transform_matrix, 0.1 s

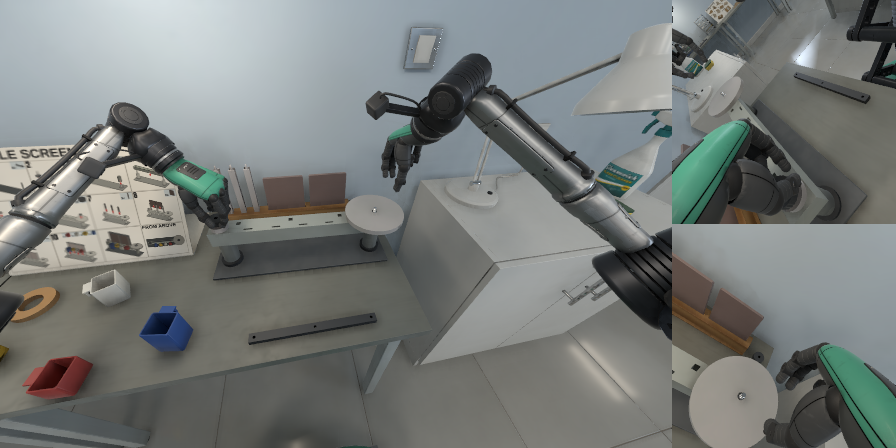R 594 -205 243, 0 0 -100, 100 -2 0, 42, tips 15 18 124, 24 76 125, 6 76 125, -10 40 66, -21 39 60. L 585 193 158, 0 -1 -100, 29 96 -1, 0, tips 22 -40 122, 16 -61 124, 7 -44 66, -10 -41 59, -21 -40 53. Base. Head -8 30. Camera 178 -12 494, 74 -12 -66, -14 -99 3
right matrix: 0.019 1.000 0.000 0.594 1.000 -0.019 0.001 -0.205 0.001 0.000 -1.000 0.243; gripper: 0.042; thumb: 0.015 0.018 0.124; index: 0.024 0.076 0.125; middle: 0.006 0.076 0.125; ring: -0.010 0.040 0.066; little: -0.021 0.039 0.060
left matrix: -0.958 0.286 0.004 0.585 0.286 0.958 -0.010 0.193 -0.007 -0.009 -1.000 0.158; gripper: 0.000; thumb: 0.022 -0.040 0.122; index: 0.016 -0.061 0.124; middle: 0.007 -0.044 0.066; ring: -0.010 -0.041 0.059; little: -0.021 -0.040 0.053
base: 0.000 0.000 0.000
head: -0.139 0.524

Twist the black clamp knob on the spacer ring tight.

right matrix: 0.019 1.000 -0.001 0.594 1.000 -0.019 0.001 -0.205 0.001 -0.001 -1.000 0.242; middle: 0.007 0.076 0.125
left matrix: -0.959 0.283 0.004 0.587 0.283 0.959 -0.005 0.193 -0.005 -0.004 -1.000 0.157; gripper: 0.028; thumb: 0.014 -0.015 0.124; index: 0.015 -0.075 0.125; middle: 0.006 -0.044 0.070; ring: -0.010 -0.041 0.065; little: -0.022 -0.040 0.056
base: 0.000 0.000 -0.001
